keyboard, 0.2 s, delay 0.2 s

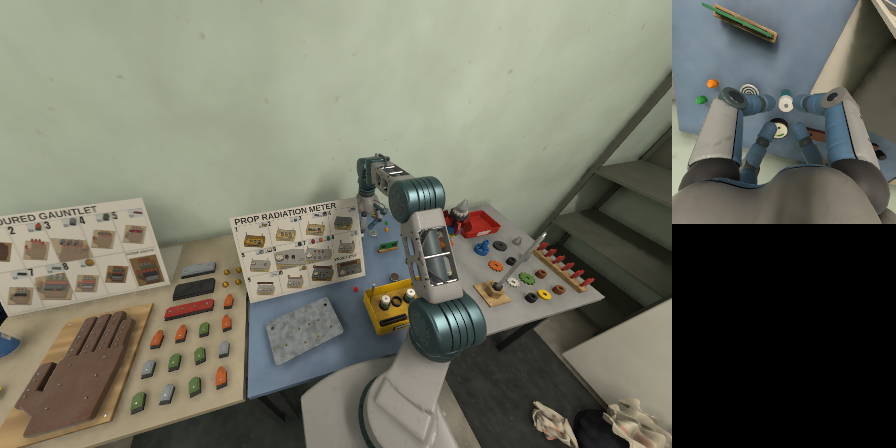R 112 630 678, 0 100 -1, -99 0 16, 38, tips 0 -28 157, 29 0 157, 0 29 157, -28 0 157. Base. Camera 724, 0 68 74, 100 0 0

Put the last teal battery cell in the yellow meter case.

-
